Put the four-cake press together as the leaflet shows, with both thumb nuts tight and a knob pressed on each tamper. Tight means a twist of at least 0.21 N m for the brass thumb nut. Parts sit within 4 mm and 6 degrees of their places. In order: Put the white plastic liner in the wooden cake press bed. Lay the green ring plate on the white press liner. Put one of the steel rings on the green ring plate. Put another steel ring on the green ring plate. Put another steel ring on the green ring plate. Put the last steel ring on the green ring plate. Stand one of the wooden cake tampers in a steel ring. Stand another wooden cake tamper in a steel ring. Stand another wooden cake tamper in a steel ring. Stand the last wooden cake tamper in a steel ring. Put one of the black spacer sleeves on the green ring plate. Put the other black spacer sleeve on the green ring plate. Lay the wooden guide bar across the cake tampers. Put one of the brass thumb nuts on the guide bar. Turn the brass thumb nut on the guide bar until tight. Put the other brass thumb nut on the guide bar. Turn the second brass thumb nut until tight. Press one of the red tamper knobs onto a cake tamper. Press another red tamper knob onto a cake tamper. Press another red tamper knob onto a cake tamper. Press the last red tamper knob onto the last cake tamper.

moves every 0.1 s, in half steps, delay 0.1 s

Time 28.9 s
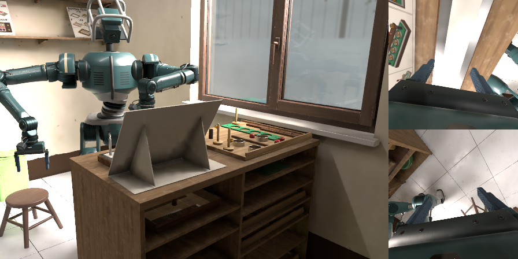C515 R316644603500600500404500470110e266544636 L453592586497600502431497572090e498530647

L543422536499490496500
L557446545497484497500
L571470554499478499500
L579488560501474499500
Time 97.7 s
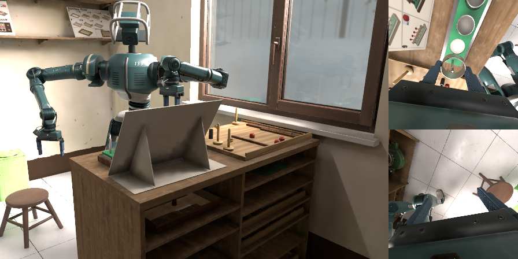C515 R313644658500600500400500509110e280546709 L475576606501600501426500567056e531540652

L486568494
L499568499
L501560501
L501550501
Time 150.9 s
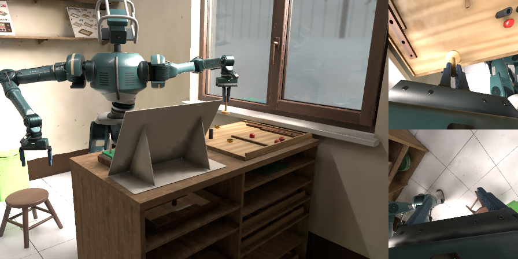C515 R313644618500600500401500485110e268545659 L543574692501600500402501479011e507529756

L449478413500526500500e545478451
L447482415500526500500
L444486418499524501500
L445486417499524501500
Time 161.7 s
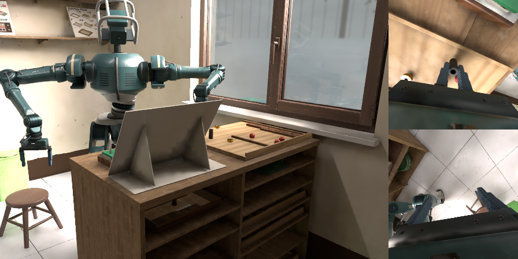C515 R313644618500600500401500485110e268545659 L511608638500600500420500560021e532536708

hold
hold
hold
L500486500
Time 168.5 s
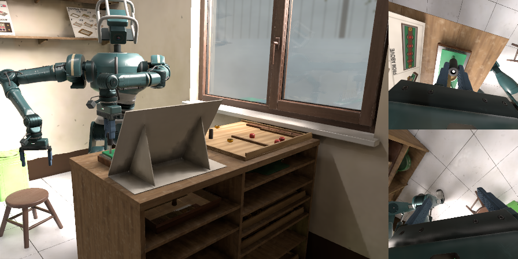C515 R313644618500600500401500485110e268545659 L420590556500600500430500571021e458537621

L501514499
L501514499
L501512499
L501512499
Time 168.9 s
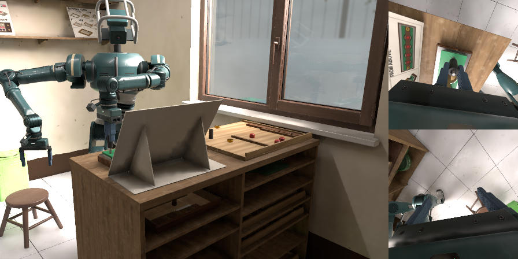C515 R313644618500600500401500485110e268545659 L420593556500600500430500571021e458538621

L503512500
L503510500
L503510500
L501512501
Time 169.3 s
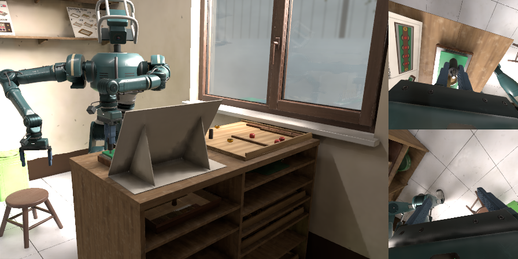C515 R313644618500600500401500485110e268545659 L420595556500600500430500571021e458539621

L501512501
L501512501
L503512500
L503510500
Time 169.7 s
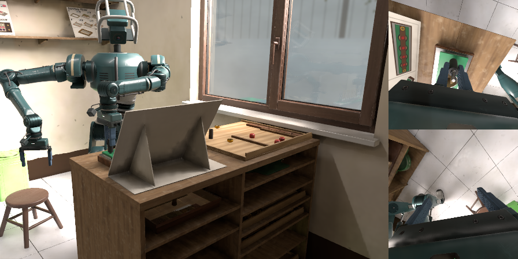C515 R313644618500600500401500485110e268545659 L420597556500600500430500571021e458540621

hold
hold
hold
hold
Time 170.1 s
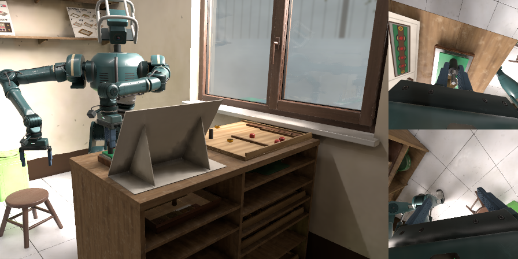C515 R313644618500600500401500485110e268545659 L420599556500600500430500571021e458541621

L501502499500500500515
hold
hold
hold
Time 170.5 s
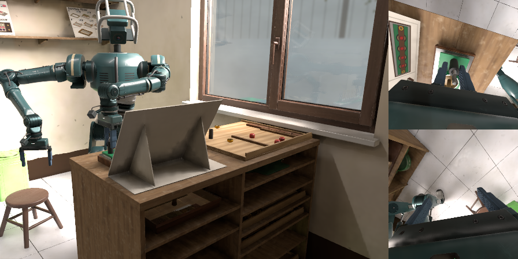C515 R313644618500600500401500485110e268545659 L421599556500600500430500571032e458541621

L499498501
hold
hold
hold
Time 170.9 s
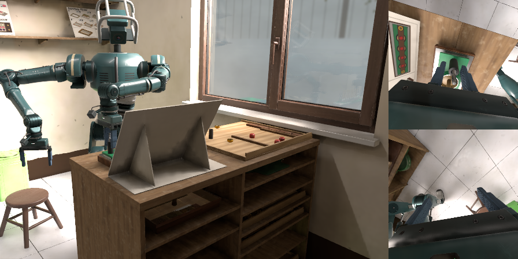C515 R313644618500600500401500485110e268545659 L421599556500600500430500571036e458541621

L499484499500500500504
L499468499
L497450500
L500440500
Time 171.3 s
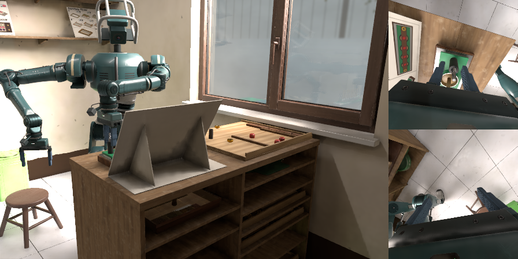C515 R313644618500600500401500485110e268545659 L420595555500600500430500571040e458539621

L503426503
L507422513
L526438527
L549462542
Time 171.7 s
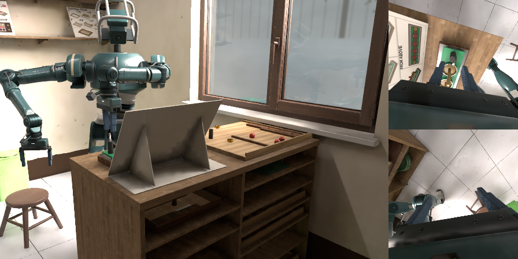C515 R313644618500600500401500485110e268545659 L421580557500600500430500571040e460532621

L565482554500498500500
L571496562501496499500
L574502568503496500500
L575504567501496501500
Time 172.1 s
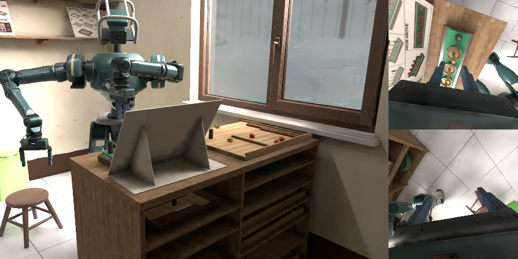C515 R313644618500600500401500485110e268545659 L435575569501600499429501570040e486531627

L579504565
L582506565503498500504
L582506568503496500500
L579506571501496499500
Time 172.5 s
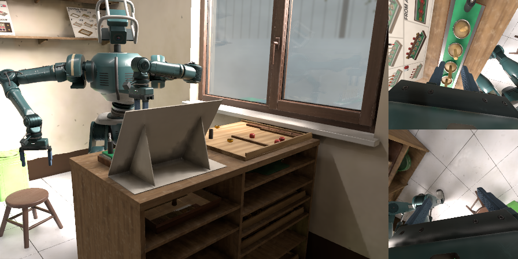C515 R313644618500600500401500485110e268545659 L452576584500600499427500569044e506533639

L578504569501496499497
L578502567
L576500568503498500500
L575498567501496501500
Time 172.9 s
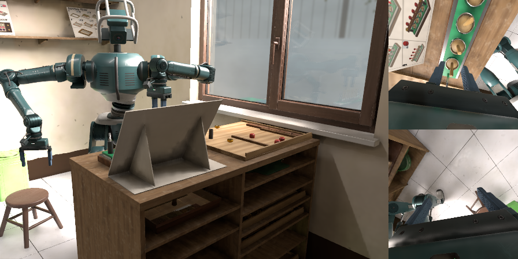C515 R313644618500600500401500485110e268545659 L466576597501600499426501567041e517534651

L575498567
L576500565501498499500
L575500567501498499500
L576498568501496499500
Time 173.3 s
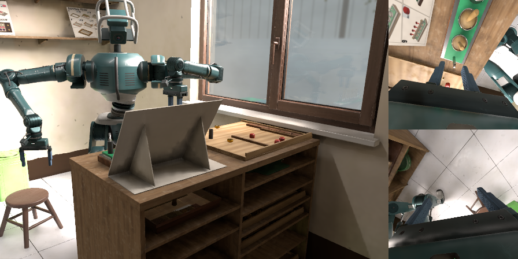C515 R313644618500600500401500485110e268545659 L485576613500600499424501565041e530535675

L575498567
L574500565501496501504
L574508562
L574518560501498499497
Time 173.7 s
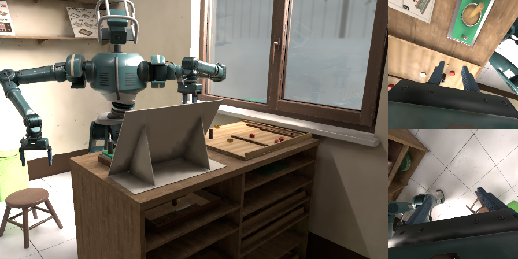C515 R313644618500600500401500485110e268545659 L501576628500600499422500563045e533535697

L570534555501496499500
L563548554
L556552549500496500500e489502572
Re500498497 L547550543
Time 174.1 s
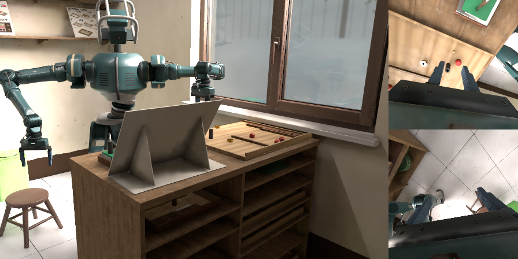C515 R313644618500600500401500485110e268546659 L515584640500600500421500562042e531535715

L540544536e489500546
L535540530500498500500
L524538522
L515534513
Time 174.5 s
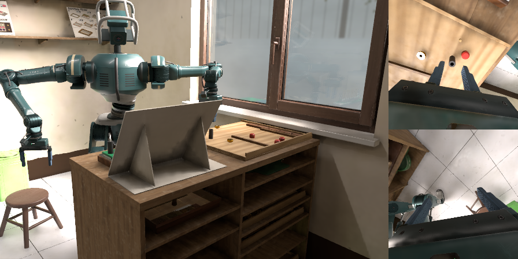C515 R313644618500600500401500485110e268546659 L523593648500600500420500560042e529534723

L507530507
L503524503
hold
L500504500
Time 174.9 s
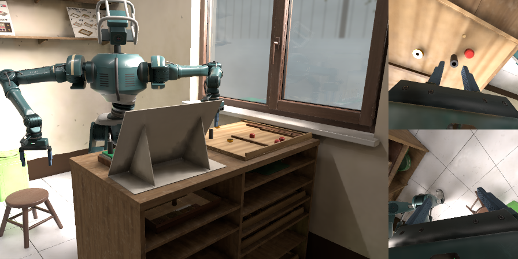C515 R313644618500600500401500485110e268545659 L524599649500600500420500560042e529534723

hold
hold
L499510501500500500497
L499520501500500500493
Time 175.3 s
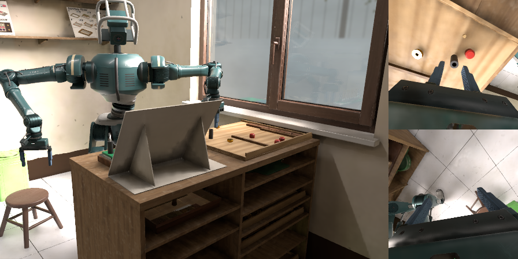C515 R313644618500600500401500485110e268546659 L525600649500600500420500560042e529534723

L500528500
L500532500499498499497
L500530500
L499520501500500500500
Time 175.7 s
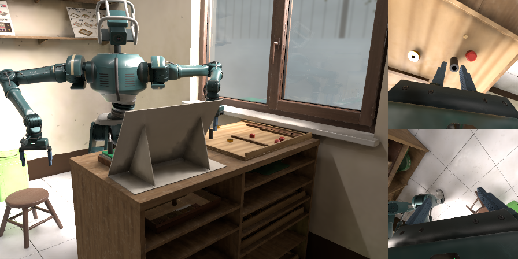C515 R313644618500600500401500485110e268546659 L524606649500600500420501560032e529534722

L501510501
L500504500
hold
hold
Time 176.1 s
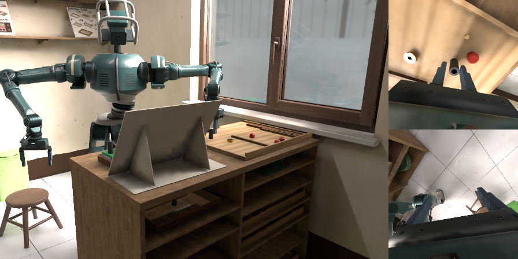C515 R313644618500600500401500485110e268546659 L524608649500600500420500560032e529534722

L500500500500500500493
hold
hold
hold
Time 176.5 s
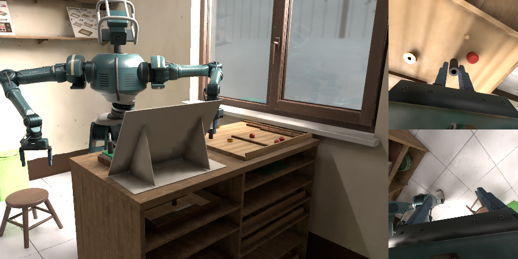C515 R313644618500600500401500485110e268546659 L524608649500600500420500560025e529534722

L499500501500500500493
hold
L500500500500500500493
hold
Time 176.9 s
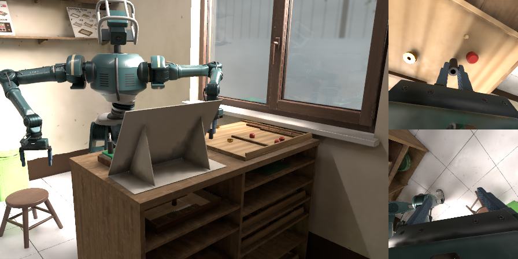C515 R313644618500600500401500485110e268546659 L524608649500600500420500560021e529533722

L500500500500500500493
L500500500500500500504
hold
hold
